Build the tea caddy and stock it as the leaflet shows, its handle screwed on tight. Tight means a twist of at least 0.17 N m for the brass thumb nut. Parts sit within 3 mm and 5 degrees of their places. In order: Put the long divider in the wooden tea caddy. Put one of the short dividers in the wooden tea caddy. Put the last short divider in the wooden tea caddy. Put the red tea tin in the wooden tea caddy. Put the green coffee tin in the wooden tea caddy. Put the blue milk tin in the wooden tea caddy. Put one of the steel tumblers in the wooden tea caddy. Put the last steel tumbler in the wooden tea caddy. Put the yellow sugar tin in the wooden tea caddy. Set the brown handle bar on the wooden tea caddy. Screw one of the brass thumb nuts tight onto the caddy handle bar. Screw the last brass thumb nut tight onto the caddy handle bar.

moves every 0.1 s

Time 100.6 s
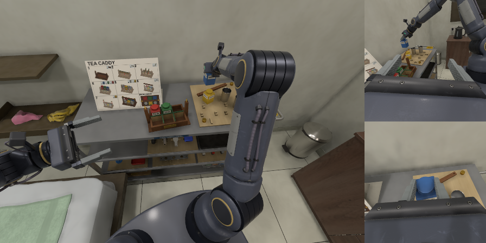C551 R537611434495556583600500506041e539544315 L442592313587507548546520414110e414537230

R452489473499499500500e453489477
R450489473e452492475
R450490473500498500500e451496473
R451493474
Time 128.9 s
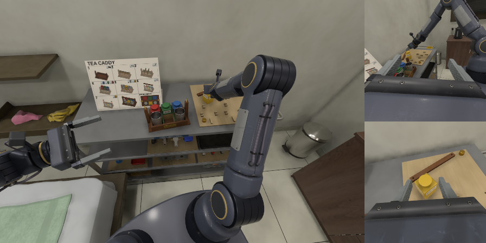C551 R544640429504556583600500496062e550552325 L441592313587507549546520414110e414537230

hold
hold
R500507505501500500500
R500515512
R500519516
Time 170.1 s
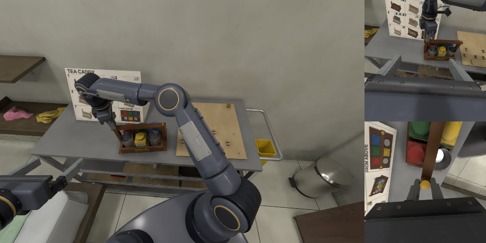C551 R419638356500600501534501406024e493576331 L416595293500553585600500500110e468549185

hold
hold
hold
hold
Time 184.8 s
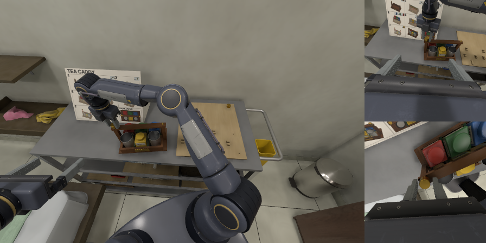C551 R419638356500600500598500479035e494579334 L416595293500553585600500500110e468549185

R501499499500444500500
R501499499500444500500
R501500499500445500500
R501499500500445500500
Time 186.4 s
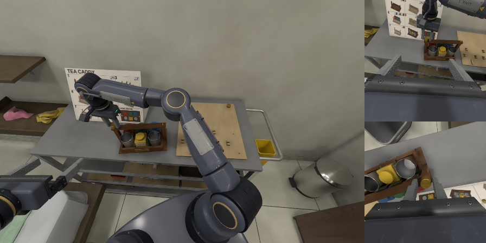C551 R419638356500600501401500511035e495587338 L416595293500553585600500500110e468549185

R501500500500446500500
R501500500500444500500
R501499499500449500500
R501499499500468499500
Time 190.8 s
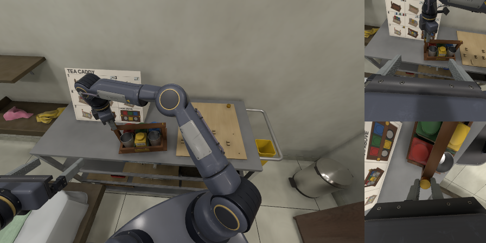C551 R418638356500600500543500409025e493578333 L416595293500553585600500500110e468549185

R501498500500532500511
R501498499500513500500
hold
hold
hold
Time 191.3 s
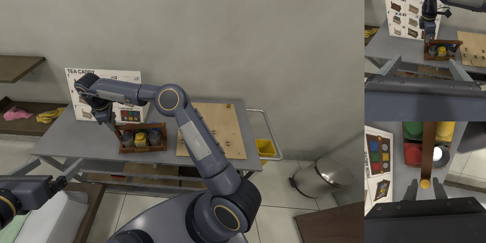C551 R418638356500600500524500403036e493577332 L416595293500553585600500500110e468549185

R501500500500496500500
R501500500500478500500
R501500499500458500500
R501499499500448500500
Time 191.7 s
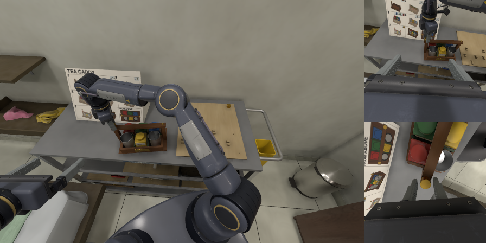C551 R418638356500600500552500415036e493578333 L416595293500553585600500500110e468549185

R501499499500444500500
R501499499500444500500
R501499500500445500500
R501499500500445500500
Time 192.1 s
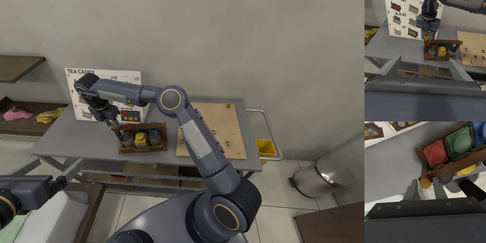C551 R418638356500600500598500480036e493580334 L416595293500553585600500500110e468549185

R501500499500446500500
R501500499500446501500
R501499499500446501500
R502499500500446500500
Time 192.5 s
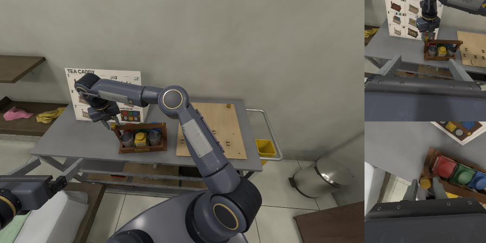C551 R418638356500600500582500557036e494582336 L416595293500553585600500500110e468549185

R501499499500446500500
R501499499500446500500
R501499499500445500500
R501500500500446500500
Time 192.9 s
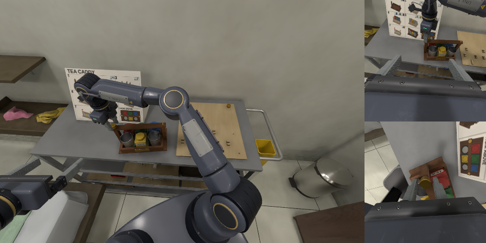C551 R418638356500600500516500599036e494584337 L416595293500553585600500500110e468549185

R501500500500446500500
R501499499500445500500
R501499499500445500500
R501499499500446500500
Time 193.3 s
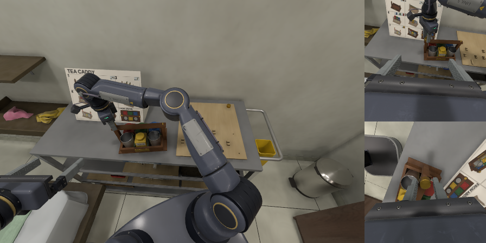C551 R418638356500600501440500580036e494586338 L416595293500553585600500500110e468549185

R501499499500445500500
R501499499500445500500
R501500500499444500500
R501499500499445500500
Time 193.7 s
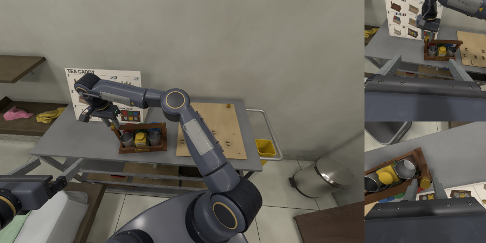C551 R418638356500600500401500511036e494588338 L416595293500553585600500500110e468549185

R501499500500446500500
R501499499500445500500
R501500499500449500500
R501499499500469500500
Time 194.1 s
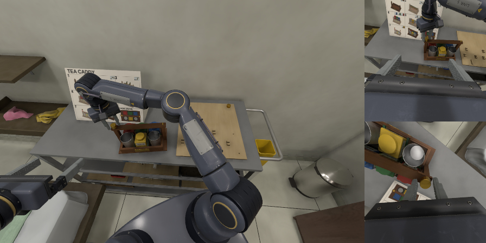C551 R418638356500600500417500445036e494590339 L416595293500553585600500500110e468549185

R501499499500488500500
hold
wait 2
R501500499500500500484
hold
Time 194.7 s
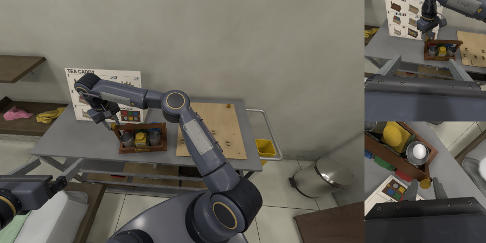C551 R418638356500600500429500430036e494590339 L416595293500553585600500500110e468549185

hold
hold
hold
hold
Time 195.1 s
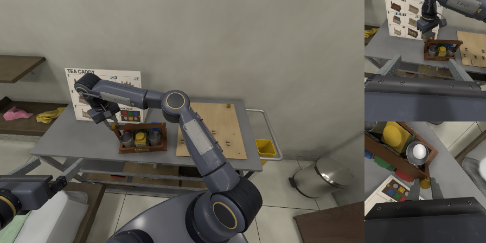C551 R418638356500600500429500430025e494590339 L416595293500553585600500500110e468549185

R501499500500504500500
R501499500500523500493
R501499500501543500500
R501499500501553500500
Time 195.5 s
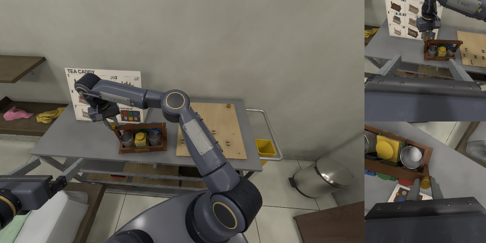C551 R418638356500600500406500465024e494589339 L416595293500553585600500500110e468549185

R501499500501554500500
R501499500501554500500
R501499500500554500504
R501499500500554500500
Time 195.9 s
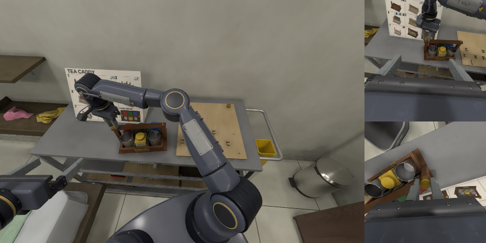C551 R418638356500600500410500543024e494588338 L416595293500553585600500500110e467549186

R501499500501554500500
R501499500501555500500
R501499500501556500500
R501499500500554500500
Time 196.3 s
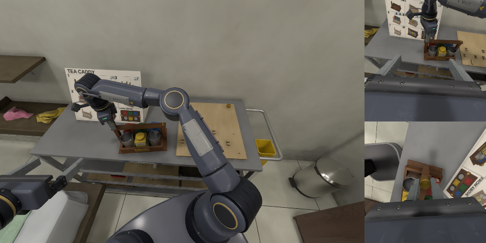C551 R418638356500600500469500595024e494586337 L416595293500553585600500500110e467549185

R501499500500554500500
R501499499501555500500
R501499499501555500500
R501499499501554500500
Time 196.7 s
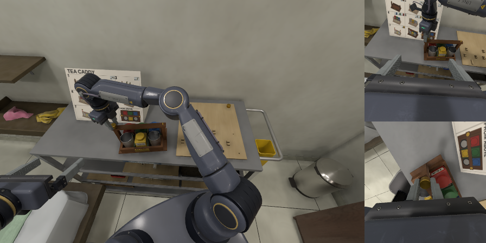C551 R418639356500600500547500588024e494584337 L416595293500553585600500500110e467549185

R501499499500554500500
R501499499500555500500
R501499499500556500500
R501499499501555500500
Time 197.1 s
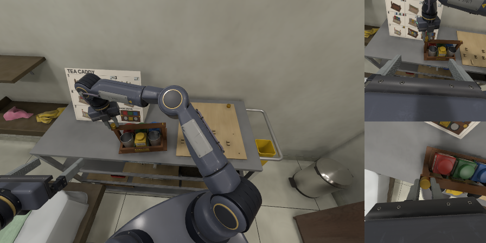C551 R418639356500600500597500526024e494582335 L416595293500553585600500500110e468549185

R501499499501554500500
R501499499500554500500
R501499499500554500500
R501499499500556500500
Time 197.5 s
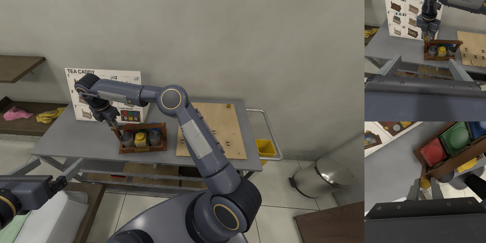C551 R418639356500600501586500449025e494580334 L416595293500553585600500500110e468549185

R501499500500555500500
R502499500500555500500
R501499500500552500500
R501499499500533500500
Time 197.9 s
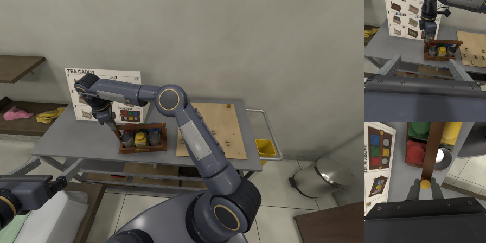C551 R418639356500600500529500404025e493578332 L416595293500553585600500500110e468549185

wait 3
R501499499500500500515
R501499499500500500511
hold
hold
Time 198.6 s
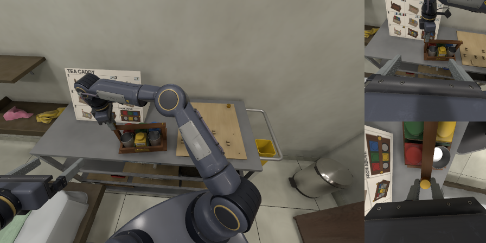C551 R418639356500600500524500403025e493577332 L416595293500553585600500500110e468549185

hold
R501499500
hold
hold
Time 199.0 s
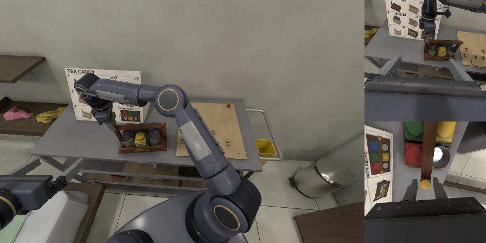C551 R418638356500600500524500403036e493577332 L416595293500553585600500500110e468549185

R501499499500488500500
R501499499500467501500
R501499499500452501500
R501499500500447500500
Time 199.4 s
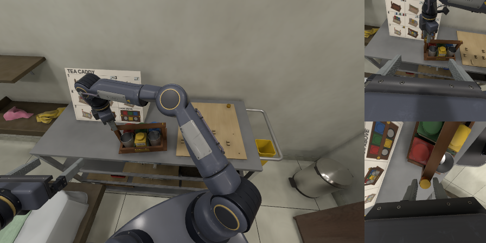C551 R418638356500600500561500421036e494578333 L416595293500553585600500500110e468549185

R501500500500446500500
R501500500500446500500
R502499499500458500500
R501499499500478500500
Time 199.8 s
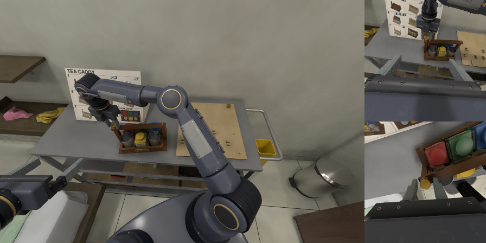C551 R418639356500600500597500477036e494581335 L416595293500553585600500500110e468549185

hold
hold
R501499499500500500465
hold
hold
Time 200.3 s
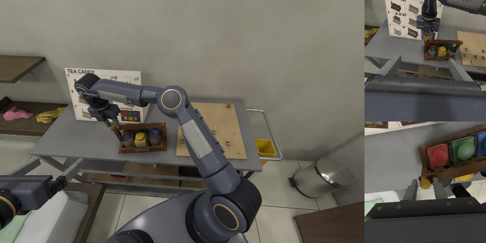C551 R418638356500600500599500487035e494581335 L416595293500553585600500500110e468549185

hold
hold
hold
R501499499501505500500
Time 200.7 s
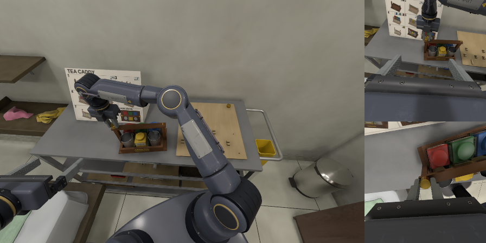C551 R418638356500600500599500487025e494581335 L416595293500553585600500500110e468549185

R501499499501512500500
R501499500500517500500
R501499500500520500500
R501499500500520500500
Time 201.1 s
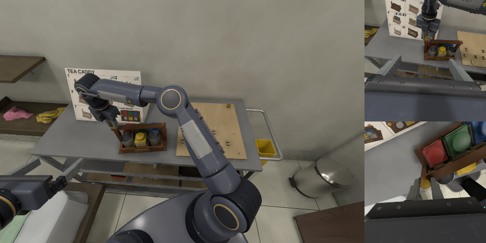C551 R418638356500600500593500463025e494580334 L416595293500553585600500500110e468549185

R501499499500519500500
R501499499500515500500
R501499499
hold
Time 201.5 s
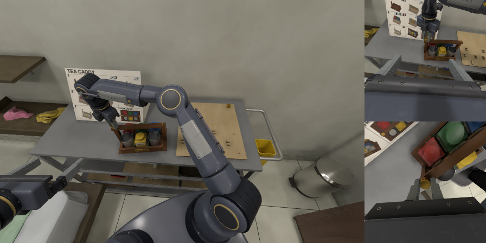C551 R418638356500600500585500448024e494580334 L416595293500553585600500500110e468549185

hold
R501499499500501500514
R501499499500501500511
hold
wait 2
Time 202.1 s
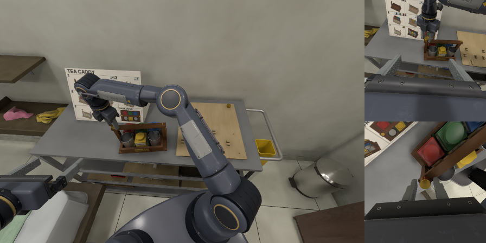C551 R418638356500600500585500447038e493580334 L416595293500553585600500500110e468549185

hold
R501499500500487500500
R501499499500466500500
R501500499500450501500
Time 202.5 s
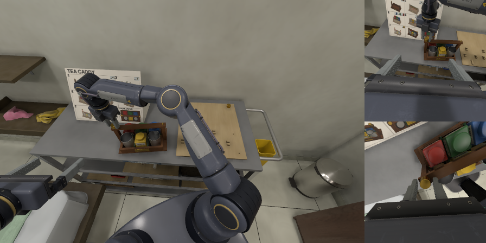C551 R418638356500600500597500478035e494580334 L416595293500553585600500500110e468549185

R501500499500445500500
R501499500500457500500
R501499500500479500500
hold
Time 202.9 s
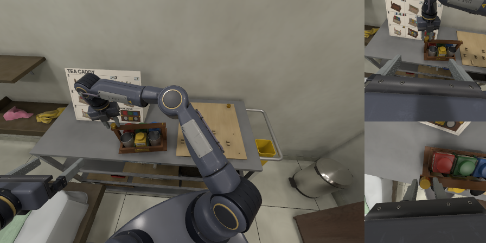C551 R418638356500600500596500527035e494582335 L416595293500553585600500500110e468549185

hold
R501499499500501500484
hold
hold
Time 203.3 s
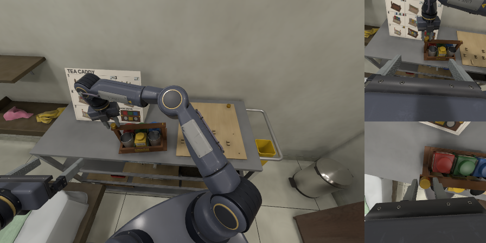C551 R418638356500600500596500526035e494582335 L416595293500553585600500500110e468549185

hold
hold
hold
R501499500500503500500
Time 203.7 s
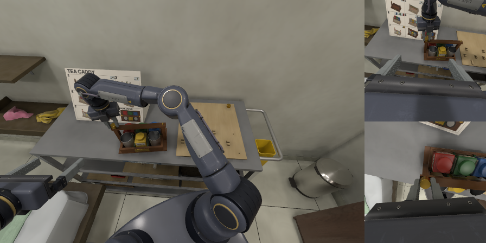C551 R418638356500600500597500526025e494582335 L416595293500553585600500500110e468549185

R501499500500520500492
R501499499500537500500
R501499499501536500500
R501499499500498500500
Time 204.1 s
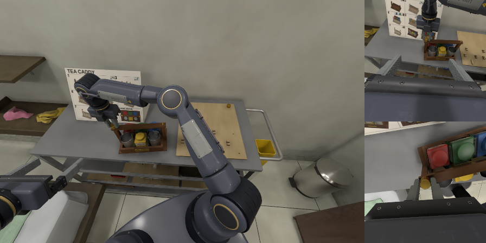C551 R418638356500600500599500487025e494581335 L416595293500553585600500500110e468549185

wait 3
R501499500500500500504
R501499500500500500490
hold
R501499500500502500500
R501499500500507500500
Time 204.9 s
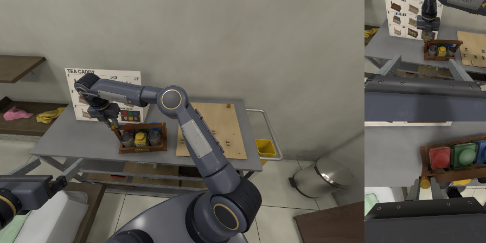C551 R418638356500600500600500500024e494581335 L416595293500553585600500500110e467549185

R501499500500514500500
R501499499501519500500
R501499499501520500500
R501499499500520500500
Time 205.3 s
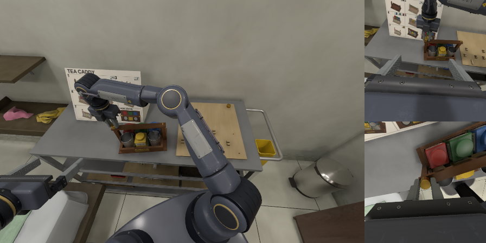C551 R418638356500600500597500476025e494581334 L416595293500553585600500500110e467549185

R501499499500519500500
R501499499500514500500
hold
hold
